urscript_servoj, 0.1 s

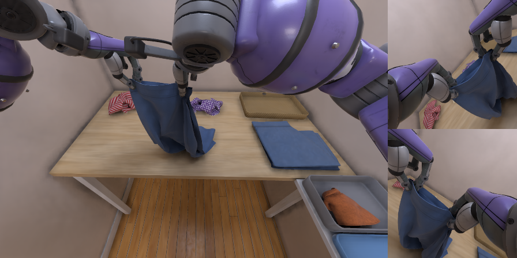R joints 116 23 -72 120 49 -98 85, 490 31 1141, 21 12 -97, 97 6 22, 1, tips 15 39 123, 24 54 125, 6 55 124, -10 43 56. L joints 92 52 -38 121 67 -87 29, 509 162 1150, 18 -5 -98, -88 43 -19, 0, tips 16 -40 124, 25 -53 126, 8 -52 124, -10 -43 56. Torso joints 445. Base. Head 0 46. Camera 161 0 1330, 70 0 -72, 0 -100 0
servoj([2.0198, 0.4078, -1.2637, 2.0903, 0.8624, -1.7151, 1.4795]) # right
rq_move(252) # right
set_thumb([0.015, 0.039, 0.123]) # right
set_index([0.024, 0.054, 0.125]) # right
set_middle([0.006, 0.055, 0.124]) # right
set_ring([-0.010, 0.043, 0.056]) # right
servoj([1.6015, 0.9013, -0.6586, 2.1060, 1.1615, -1.5124, 0.5106]) # left
rq_move(255) # left
set_thumb([0.016, -0.040, 0.124]) # left
set_index([0.025, -0.053, 0.126]) # left
set_middle([0.008, -0.052, 0.124]) # left
set_ring([-0.010, -0.043, 0.056]) # left
set_torso([0.445])
set_base([0.000, 0.000, 0.0000])
set_head([-0.0008, 0.7997])

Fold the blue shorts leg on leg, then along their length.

servoj([2.0010, 0.5387, -1.2304, 2.1342, 0.8731, -1.6168, 1.3765]) # right
rq_move(255) # right
set_thumb([0.018, 0.058, 0.115]) # right
set_index([0.021, 0.043, 0.120]) # right
set_middle([0.005, 0.046, 0.120]) # right
servoj([1.6661, 0.8013, -0.7213, 2.1278, 1.0537, -1.5887, 0.6320]) # left
set_thumb([0.017, -0.061, 0.115]) # left
set_index([0.021, -0.042, 0.120]) # left
set_middle([0.005, -0.044, 0.120]) # left
set_ring([-0.010, -0.042, 0.056]) # left
set_torso([0.444])
set_head([-0.0008, 0.7977])
